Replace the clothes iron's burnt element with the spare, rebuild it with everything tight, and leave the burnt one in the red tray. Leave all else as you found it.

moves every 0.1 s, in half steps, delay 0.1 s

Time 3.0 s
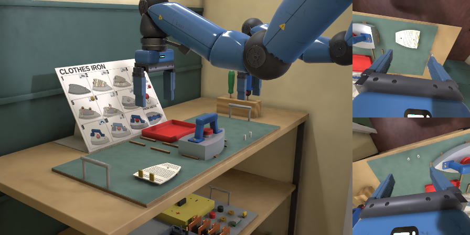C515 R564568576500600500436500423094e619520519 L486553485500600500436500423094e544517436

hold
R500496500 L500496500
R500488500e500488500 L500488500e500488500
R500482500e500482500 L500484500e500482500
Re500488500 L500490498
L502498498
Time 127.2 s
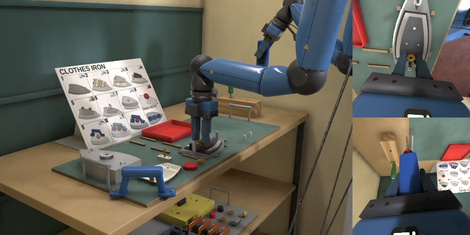C515 R582537633455586522456500410046e647535569 L519595534500600500560500420028e580534483

L500498500500612500500
L500498500500610500500
L500500498500610500500
L500500498500612500500
L500500498500610500500
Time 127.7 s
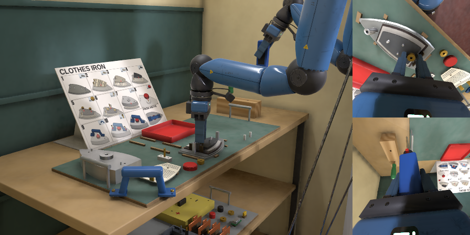C515 R582537633455586522456500410046e647535569 L519595534500600500460500409028e580534483

L500500500500610500500
L500498500500612500500
L500498500500612500500
L500500500500610500500
L502500500500610500500
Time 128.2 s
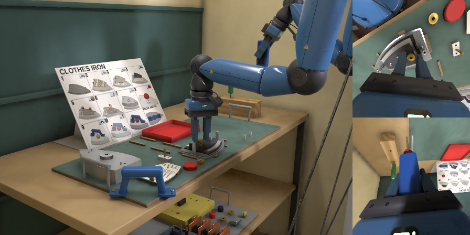C515 R582537633455586522456500410046e647535569 L519595534500600500400500491028e580534483

L502498500500612500500
L500498498500610500500
L500500498500610500500
L500500500500612500500
L500500500500612500500
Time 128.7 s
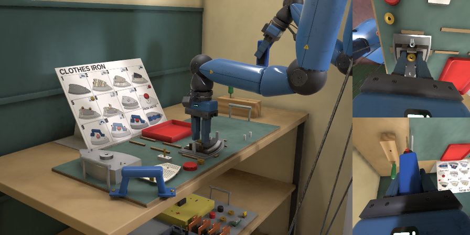C515 R582537633455586522456500410046e647535569 L519595534500600500443500582028e580534483

L500498500500610500500
L502498500500610500472
L500500500500610500500
L500500500500604500500
L500500500500564500500
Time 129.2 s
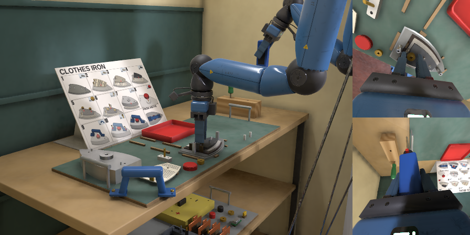C515 R582537633455586522456500410046e647535569 L519595535500600499542500591020e580534483

L500498500502522500500
hold
hold
hold
hold
L500498500500452500500
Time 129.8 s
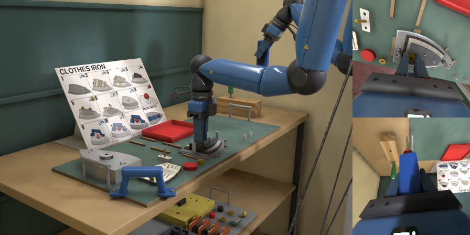C515 R582537633455587522456500410046e647535569 L519595535500600500551500586019e580534483

L500498500500406500500
L500498500500390500500
L500498500500390500500
L500498500500390500500
L500498500500388500500
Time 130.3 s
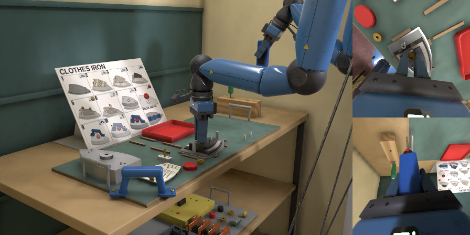C515 R582537633455586522456500410046e647535569 L519595535500600500456500590019e580534483

L502498500500388500500
L502498500500390500500
L502498498500390500500
L502500498500388500500
L502500498500388500500
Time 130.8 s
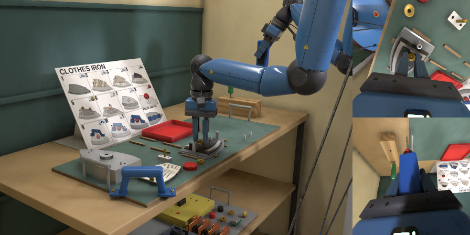C515 R582537633455587522456500410046e647535569 L519595535500600500400500505019e580534483

L502500498500390500500
L502500498500390500500
L502500498500388500500
L502500500500388500500
L502500500500390500500
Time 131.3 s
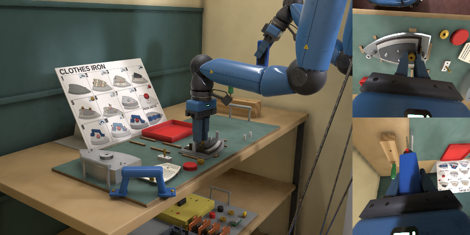C515 R582537633455587522456500410046e647535569 L519595534500600500447500415019e580534483

L502500500500390500500
L502500500500388500500
L502500500502388500500
L502500500502390500500
L502500500500390498500
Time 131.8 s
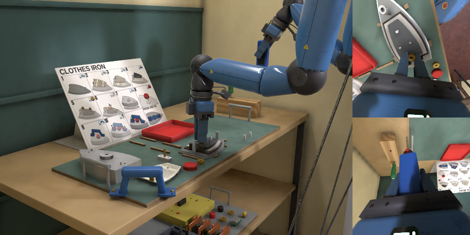C515 R582537633455587522456500410046e647535569 L519594534499600500548500412019e580534483

L502500500500388498500
L502500500500388500500
L502500500500390500500
L502500500500388500500
L502500500500388500500
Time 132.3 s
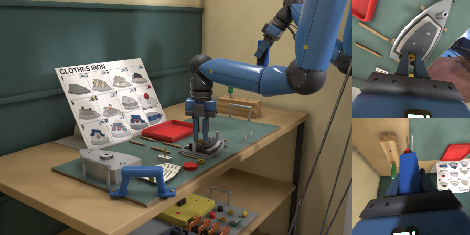C515 R582537633455587522456500410046e647535569 L519594534500600500600500499019e580534483

L502500500500390500500
L500498500500398500515
L500498500500436500508
L500498500500478500500
hold
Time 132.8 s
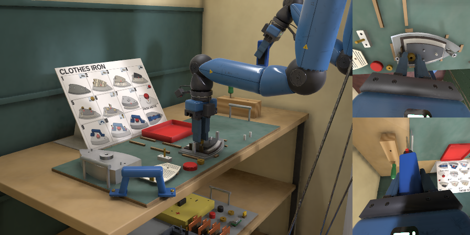C515 R583537633455587522456500410046e647535569 L519594535500600500577500564028e580534483

L500500500502508500500
L500500500502546500500
L500500500500588500500
L500500500500608500500
L500500500500612500500
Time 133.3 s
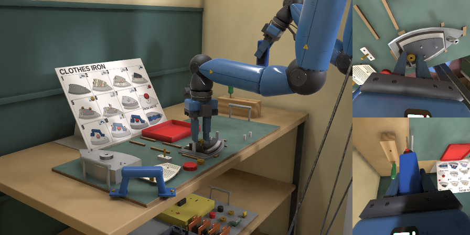C515 R582537633455586522456500410046e647535569 L519595535500600500599500514027e580534483

L500498498500612500500
L500498498500610500500
L502500498500610500500
L502500500500610500500
L500498500500612500500
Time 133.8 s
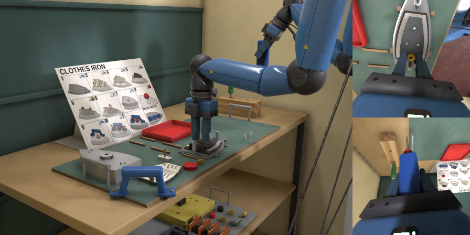C515 R582537633455586522456500410046e647535569 L519594534500600500560500420027e580534483

L500498500500612500500
L500500500500610500500
L500500498500610500500
L500500498500612500500
L500500498500612500500
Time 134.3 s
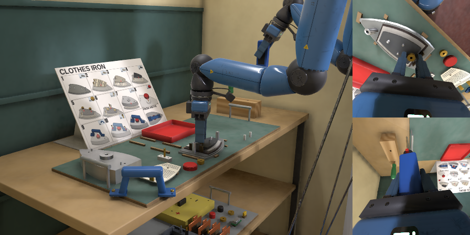C515 R582537633455586522456500410046e647535569 L519594534500600500459500409027e580534483

L502500500500610500500
L502498500500610500500
L500498500500610500500
L500500500500612500500
L500500500500612500500
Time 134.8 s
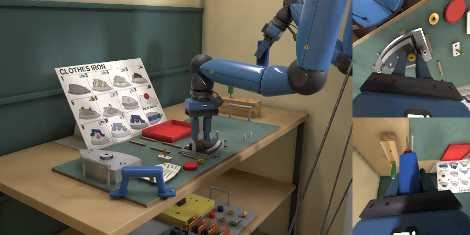C515 R582537633455586522456500410046e647535569 L519594534500600500400500491027e580534483

L500500500500610500500
L500500500500610500500
L500500500500610500500
L500498500500610500500
L500498500500612500500
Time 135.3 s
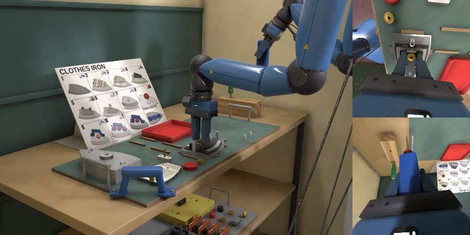C515 R582537633455586522456500410046e647535569 L519594535500600500443500582027e580534483

L500498500500612500500
L500500498500610500473
L500500498500610500500
L500500500500604500500
L500498500502564500500
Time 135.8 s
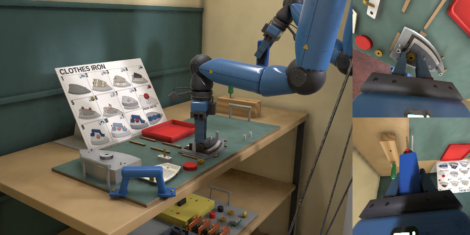C515 R582537633455586522456500410046e647535569 L519595535500600499542501591022e580534483

L502498500502522500500
hold
hold
hold
hold
L498498502500452500500
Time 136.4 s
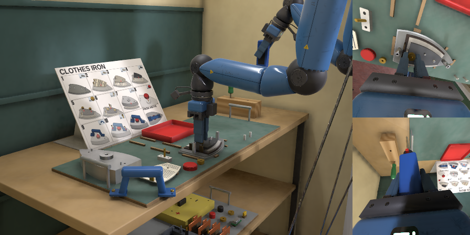C515 R582537633455586522456500410046e647535569 L519595534500600500551500586019e580534483

L498498502500404500500
L498498502500388502500
L498498502500388502500
L498498502500388502500
L498498500500388500500
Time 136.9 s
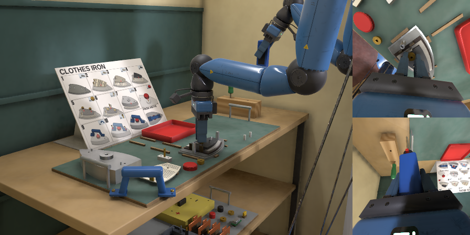C515 R583537633455586522456500410046e647535569 L519595535500600500476500597019e580534483

L498498500500388500500
L498498498500386502500
L500498498500388502500
L500498498500388500500
L500498498500388500500
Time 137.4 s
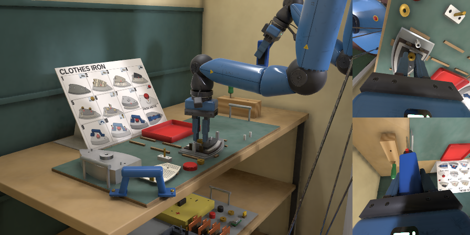C515 R582537633455587522456500410046e647535569 L519594535500600500401500516019e580534483

L500498498500390500500
L502498498500390500500
L502498498500388500500
L502498498500388500500
L502498498500390500500
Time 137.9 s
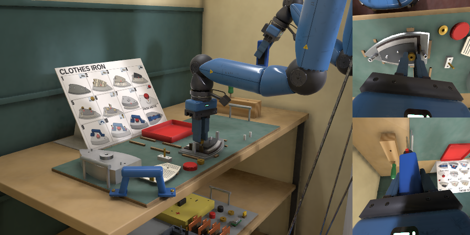C515 R582537633455587522456500410046e647535569 L519594535500600500438500421019e580534483

L502498498500390498500
L504498498500388500500
L504498498500388500500
L504498500500390500500
L504498500500390498500
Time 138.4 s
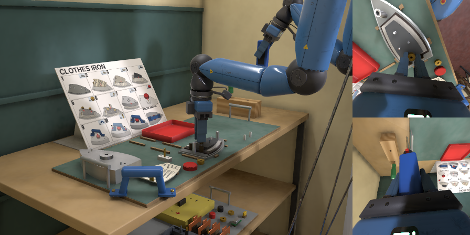C515 R582537633455587522456500410046e647535569 L519594534500600499539500408019e580534483

L504498500502390500500
L504498500502388500500
L502498502502388500500
L502498502502390500500
L502498502502390500500
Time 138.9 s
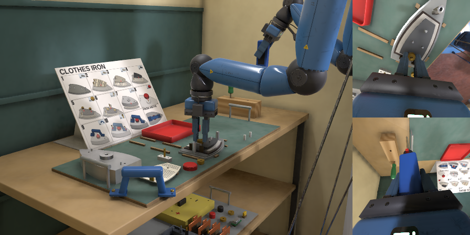C515 R582537633455586522456500410046e647535569 L519594534500600499599500489019e580534483

L502498502500388500500
L500498502500396500515
L500498502502436500508
L500498502502478500500
hold
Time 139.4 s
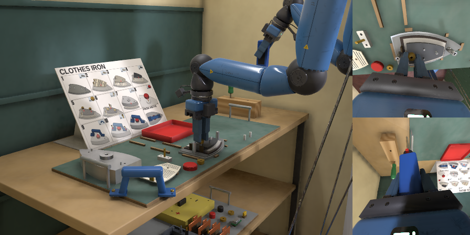C515 R583537633455586522456500410046e647535569 L519594534500600500576500564025e580534483

L500500500500508500500
L500500500500548500500
L500500500500590500500
L500500500500608500500
L500500500500610500500
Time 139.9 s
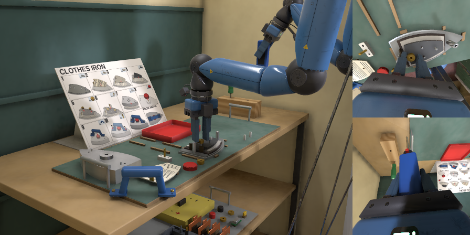C515 R582537633455586522456500410046e647535569 L519594535500600500597500524027e580534483

L500498500500610500500
L500498500500610500500
L500500498500612500500
L502500498500612500500
L502498500500610500500
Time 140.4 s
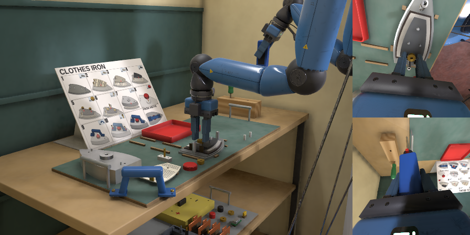C515 R582537633455587522456500410046e647535569 L519594534500600500568500427027e580534483

L500498500500610500500
L500500500500610500500
L500500500500610500500
L500500500500612500500
L498500498500612500500
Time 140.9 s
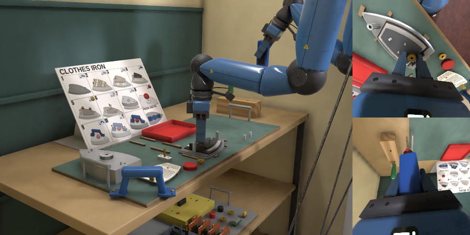C515 R582537633455586522456500410046e647535569 L519594535500600500470500405027e580534483

L498500498500610500500
L500498500500610500500
L500498500500612500500
L500500500500612500500
L502500498500610500500
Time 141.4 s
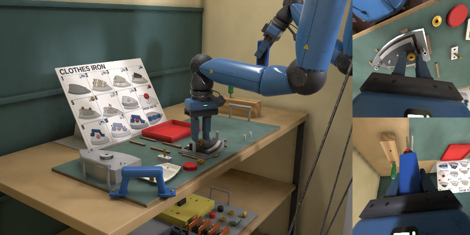C515 R582537633455586522456500410046e647535569 L519594535500600500402500480027e580534483

L502498498500610500500
L500498498500612500500
L500500500500612500500
L500500500500610500500
L500498500500610500500
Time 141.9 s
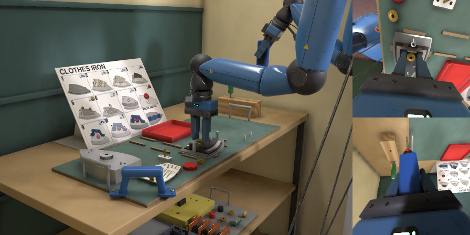C515 R582537633455586522456500410046e647535569 L519594535500600500435500576027e580534483

L500498500500610500500
L500500500500612500473
L500500498500612500500
L500498498502604500500
L502498500502564500500
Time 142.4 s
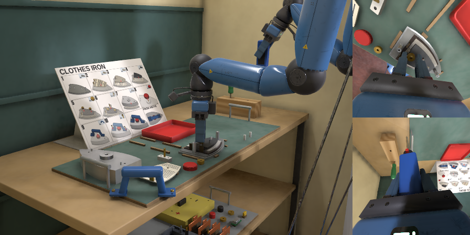C515 R582537633455586522456500410046e647535569 L519594535500600500534500594020e580534483

hold
hold
L500498500500500500500
hold
hold
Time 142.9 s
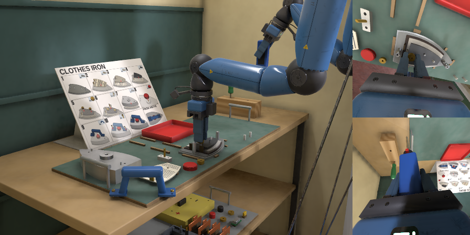C515 R582537633455587522456500410046e647535569 L519594535500600500551500586019e580534483

L500498500500452500500
L500498500500406500500
L500498500500392500500
L500498500500390500500
L500498500500388500500
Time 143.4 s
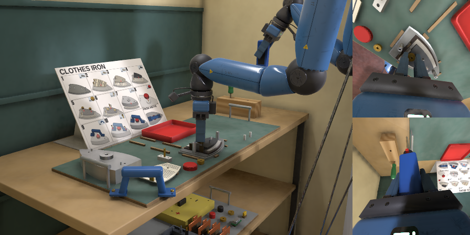C515 R582537633455586522456500410046e647535569 L519594535500600500497500600019e580534483

L500498500500388500500
L500498500500388500500
L500498500500390500500
L500498500500390500500
L500498500500388500500
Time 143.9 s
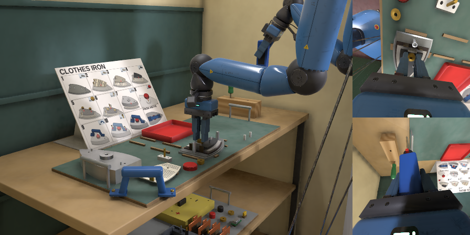C515 R582537633455586522456500410046e647535569 L519594534500600500407500537019e580534483

L500498500500388500500
L500498502500390500500
L500498502500390500500
L500498502500388500500
L500498500500388500500
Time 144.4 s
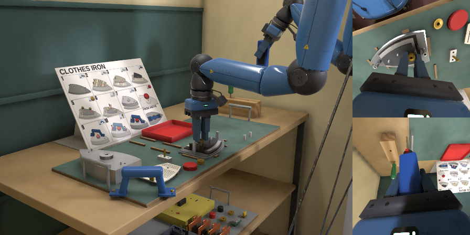C515 R582537633455586522456500410046e647535569 L519594534500600500423500436019e580534483

L500498500500390500500
L500498500500390500500
L500498500500388500500
L500498500500388500500
L500498500500388500500
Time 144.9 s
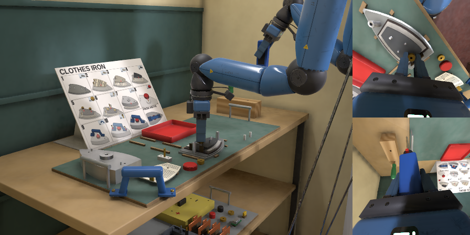C515 R582537633455586522456500410046e647535569 L519594534500600500518500402019e580534483

L500498500500388500500
L500498500500390502500
L500498500500390502500
L500500498500390500500
L500500498500390500500
